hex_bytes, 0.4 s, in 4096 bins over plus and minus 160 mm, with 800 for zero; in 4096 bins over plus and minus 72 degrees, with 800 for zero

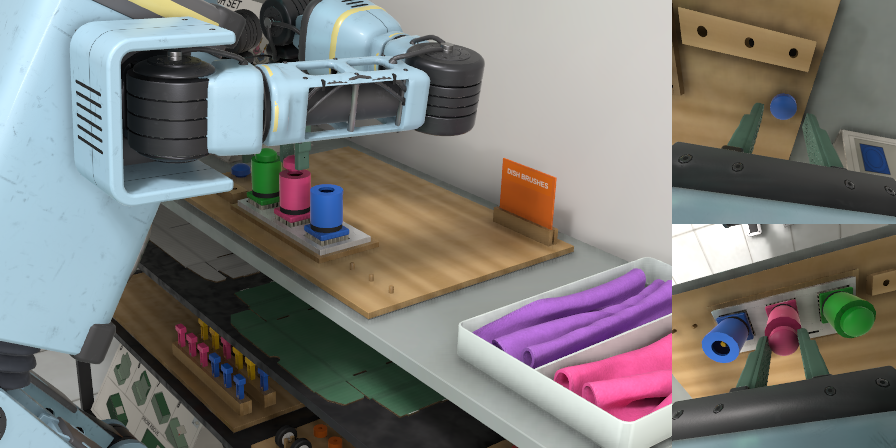R -62 484 1438, 0 100 0, -56 0 83, 32. L -167 554 1680, 0 100 0, -56 0 83, 47. Base. Camera 612, 0 38 92, 100 0 0

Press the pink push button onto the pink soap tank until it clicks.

8017F7837800800800C68800800800800800800926800800800
